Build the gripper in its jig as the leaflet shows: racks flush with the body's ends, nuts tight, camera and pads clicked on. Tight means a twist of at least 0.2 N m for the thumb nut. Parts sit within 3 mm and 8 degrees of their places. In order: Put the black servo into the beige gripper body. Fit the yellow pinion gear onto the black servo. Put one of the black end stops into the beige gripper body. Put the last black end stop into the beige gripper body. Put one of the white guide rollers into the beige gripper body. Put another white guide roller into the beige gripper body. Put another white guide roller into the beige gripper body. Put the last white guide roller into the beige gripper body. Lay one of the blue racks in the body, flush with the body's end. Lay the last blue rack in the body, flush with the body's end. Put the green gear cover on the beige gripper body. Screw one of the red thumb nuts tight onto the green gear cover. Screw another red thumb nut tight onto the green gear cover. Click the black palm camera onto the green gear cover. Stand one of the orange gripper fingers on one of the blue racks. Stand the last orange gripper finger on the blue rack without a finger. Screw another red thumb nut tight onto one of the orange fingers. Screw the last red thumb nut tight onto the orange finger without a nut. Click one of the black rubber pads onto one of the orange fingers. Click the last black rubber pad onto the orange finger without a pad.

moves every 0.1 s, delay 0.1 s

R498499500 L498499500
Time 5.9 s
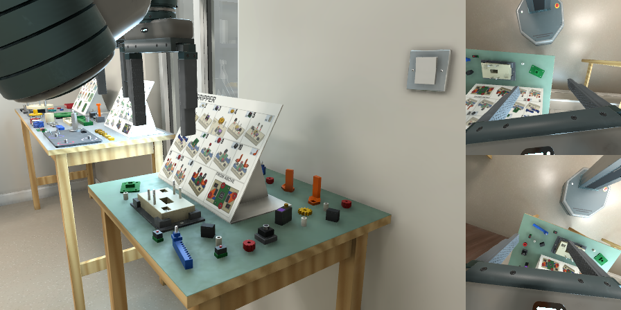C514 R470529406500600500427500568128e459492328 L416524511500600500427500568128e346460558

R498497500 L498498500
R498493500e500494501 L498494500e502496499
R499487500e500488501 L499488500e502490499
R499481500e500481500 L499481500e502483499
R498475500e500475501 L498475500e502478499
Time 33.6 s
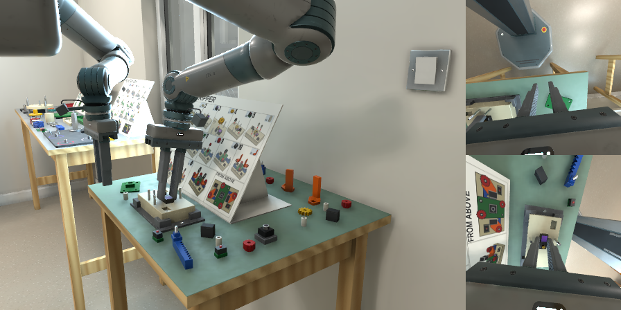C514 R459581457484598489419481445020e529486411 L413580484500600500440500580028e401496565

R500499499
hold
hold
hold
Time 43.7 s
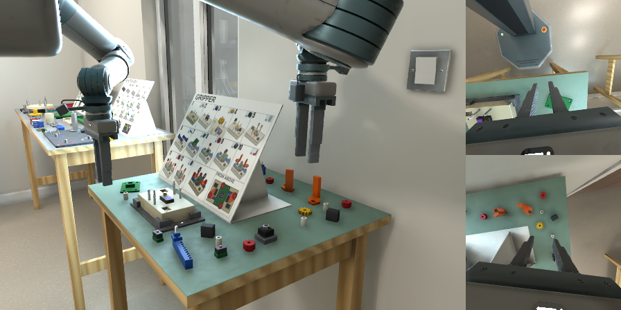C514 R543559454498600500524500403050e533490370 L414580484500600500440500580028e401496565

R503543506500507499500
R502537504500505499500
R502533505500504499500
R502531504501504499500
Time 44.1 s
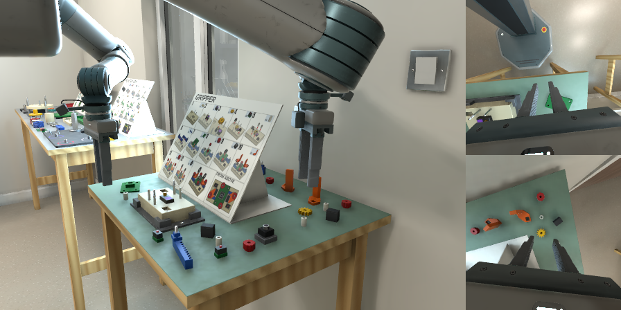C514 R545573457498600500515500401050e531496374 L414580484500600500440500580028e401496565

R501528503501504499500
R500523502
R500518500
R500511501
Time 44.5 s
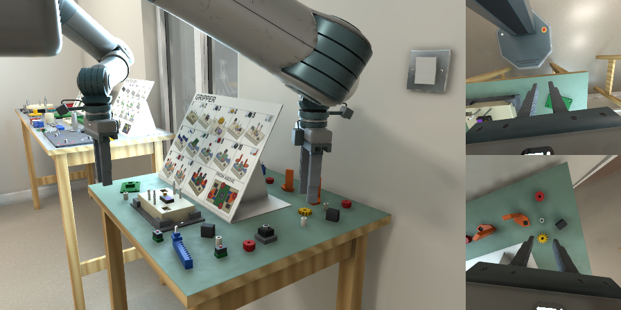C514 R545582458498600500511500401050e528500375 L414580484500600500440500580028e401496565

R500507500
R499503500
hold
hold
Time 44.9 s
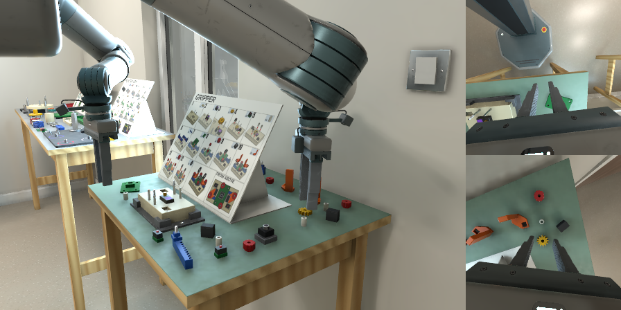C514 R546585458499600500511500401050e528501376 L414580484500600500440500580028e401496565

hold
hold
hold
R499498500
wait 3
R499499500
R498501500
R497504500499501499500
R495509500
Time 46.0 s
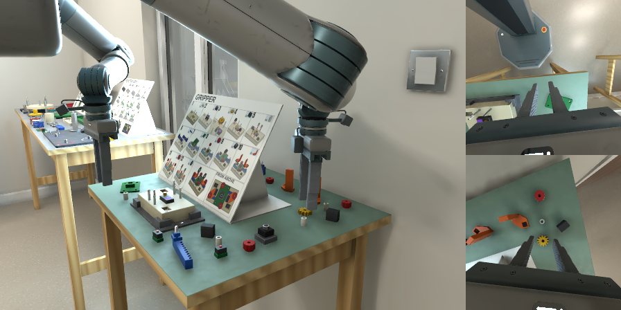C514 R545585458499600500511501401050e528501376 L414580484500600500440500580028e401496565

R495512500
R496512500
R498509500
R499505499
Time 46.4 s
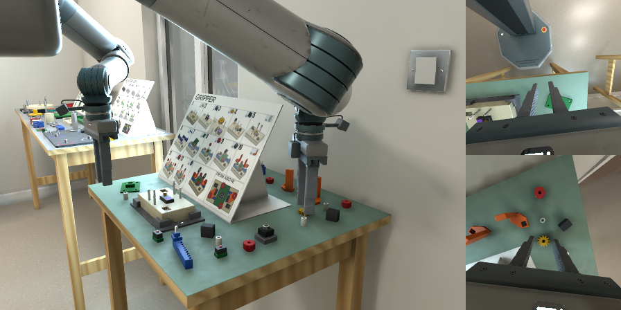C514 R544589458500600500510500401050e527503377 L414580484500600500440500580028e401496565

hold
hold
R499499500500500500477
R499499500
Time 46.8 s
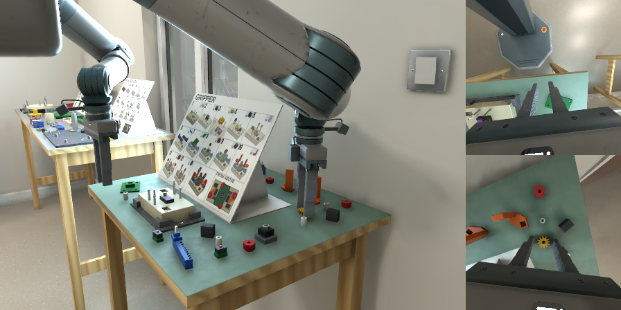C514 R544590458500600500510500401050e526504377 L414580484500600500440500580028e401496565

hold
hold
hold
R499496499
R499492499
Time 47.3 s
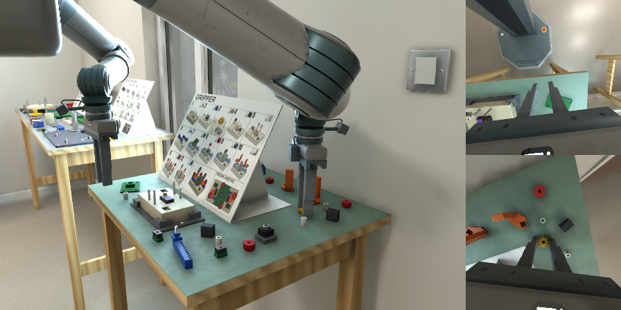C514 R544590458499600499510500401033e527504377 L414580484500600500440500580028e401496565

R499486499
R499480499
R499474498
R498471497
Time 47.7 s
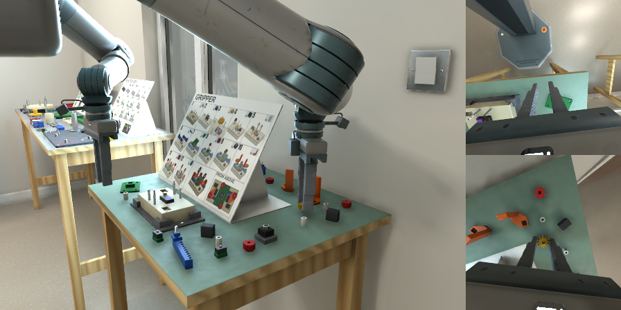C514 R544585458500600500510500401033e528501376 L414580484500600500440500580028e401496565

R497469496
R497468497
R498467497500499500500
R497468497
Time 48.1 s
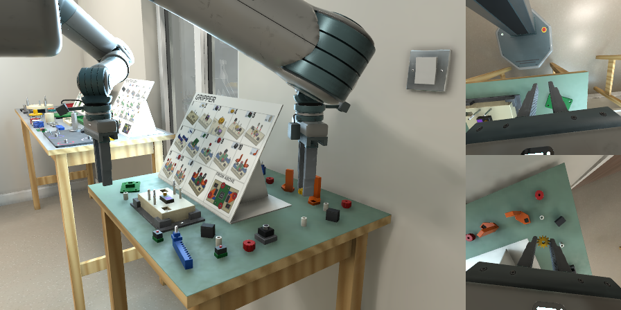C514 R544574457500600500511500401033e530497373 L414580484500600500440500580028e401496565

R497468497
R497468497
R498467496
R497468496
